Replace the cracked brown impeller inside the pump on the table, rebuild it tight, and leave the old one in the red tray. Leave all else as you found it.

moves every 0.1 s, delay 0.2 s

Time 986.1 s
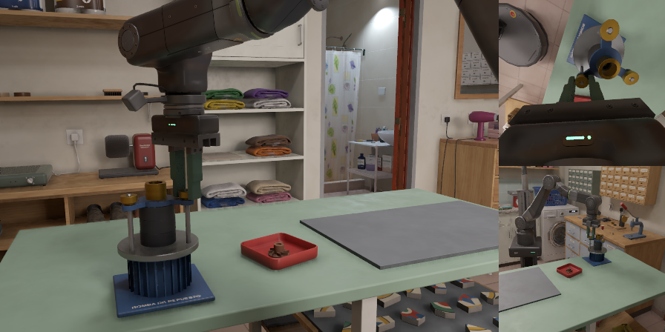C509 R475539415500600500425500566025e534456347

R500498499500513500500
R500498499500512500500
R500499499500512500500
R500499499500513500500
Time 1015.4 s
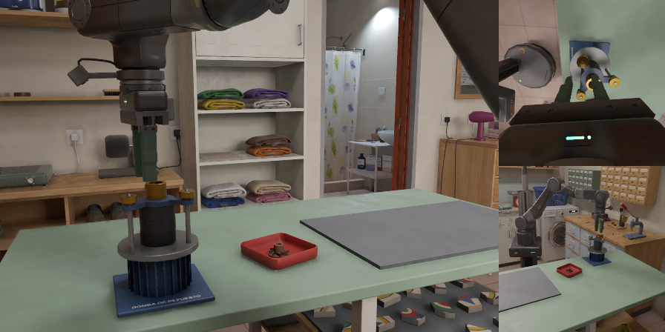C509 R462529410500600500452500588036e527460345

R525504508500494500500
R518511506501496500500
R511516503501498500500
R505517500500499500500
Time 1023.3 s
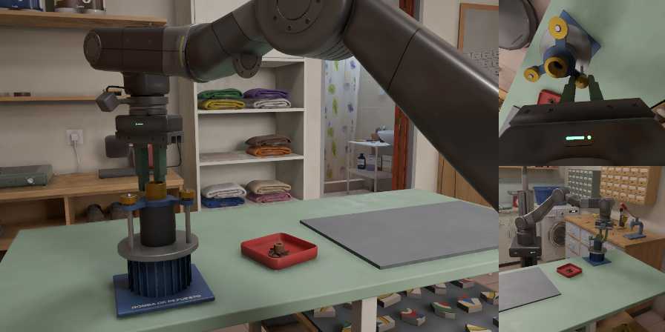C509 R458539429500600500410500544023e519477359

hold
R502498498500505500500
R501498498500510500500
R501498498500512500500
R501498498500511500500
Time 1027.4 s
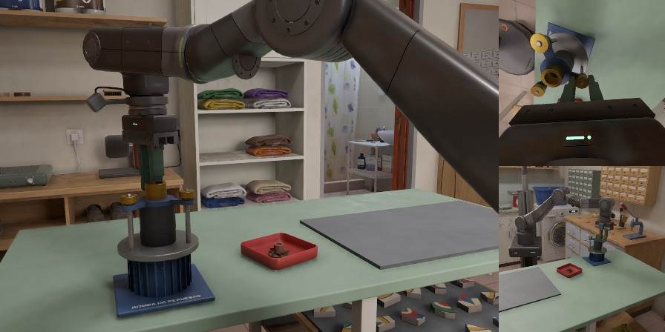C509 R458539429500600500433500574031e519478359

hold
R501498499
R501494498500501500500
R502488498
R502482498500501501500
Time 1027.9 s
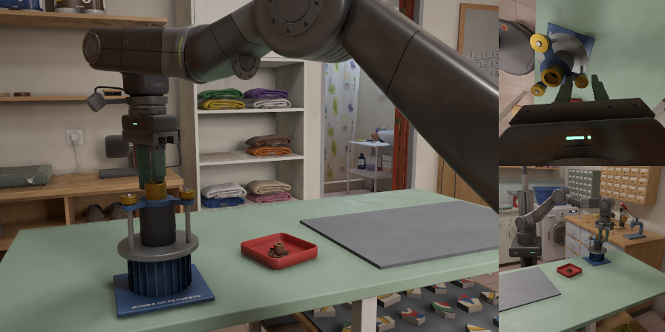C509 R457538429500600500433500575036e519478359

R503478498
R509477495500499500500
R515479492501497500500
R522485489500491500500
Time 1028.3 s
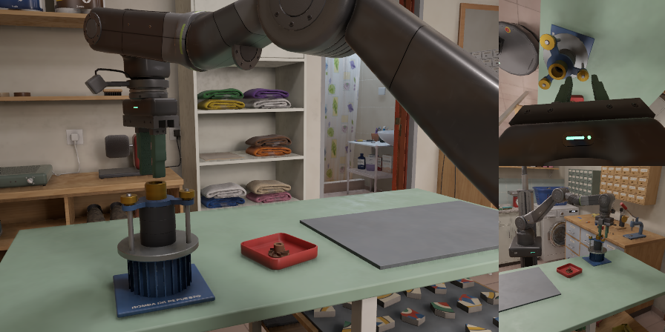C509 R459530428500600500433500575036e521475358

R526489487500485500507
R527490487500483500500
R527490487500483500516
R527491488500483500500
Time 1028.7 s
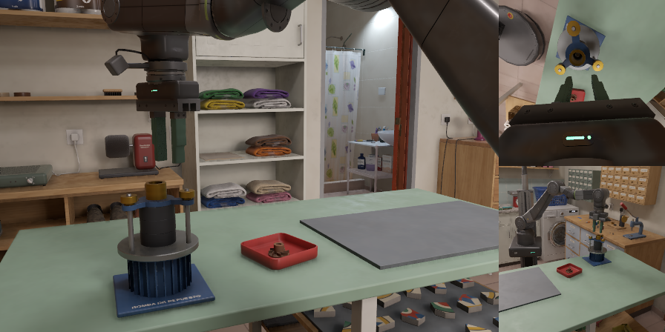C509 R468525424500600500422499563036e527465354

R528491488500483500510
R529491487500483500500
R528491486500483500510
R528491486500483499500
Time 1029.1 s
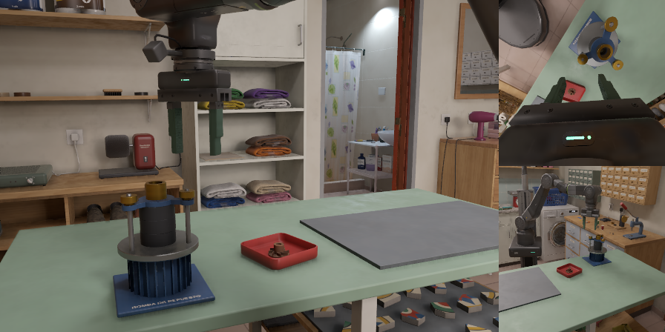C509 R482521418499600500407499537062e540452346

R528492486500483499510
R527492486500483500500
R527492487500483500506
R526492488500484500500
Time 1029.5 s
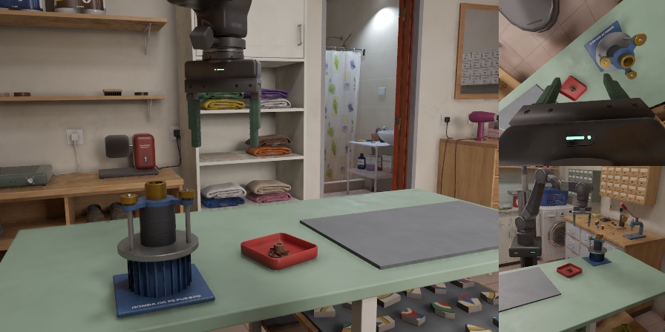C509 R494518413499600500401499511082e550445339

R525493490500486500500
R520494491500488499500
R515496492500491499500
R510497495500494500500
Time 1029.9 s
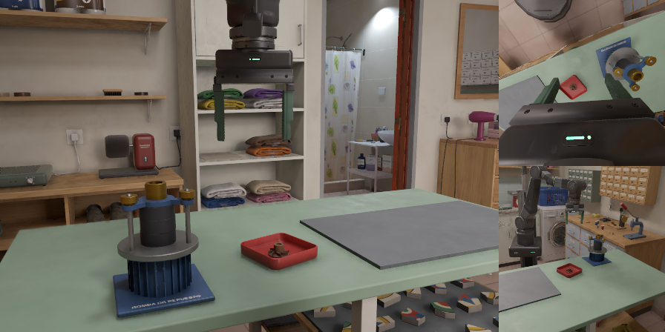C509 R504515408500600500401500489088e557440334

R508497497500496500500
hold
hold
hold
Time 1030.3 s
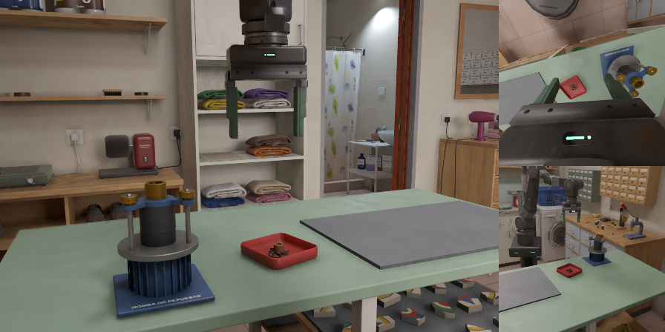C509 R507514407500600500402500482088e560439332

hold
hold
hold
hold
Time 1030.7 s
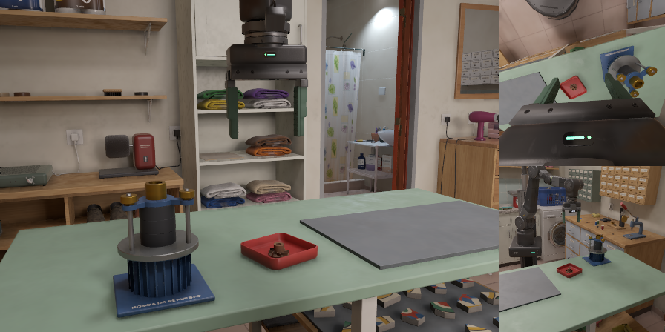C509 R507514407500600500402500482088e560439332

hold
hold
hold
hold
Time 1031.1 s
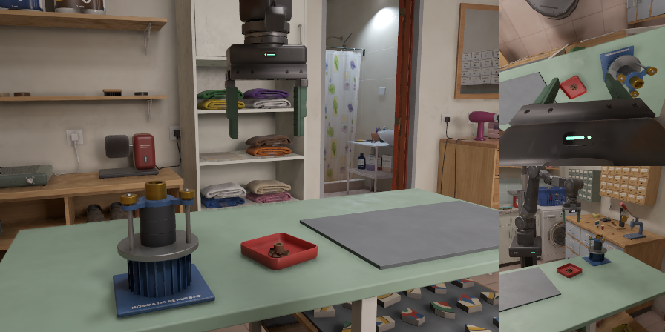C509 R507514407500600500402500482088e560439332

done
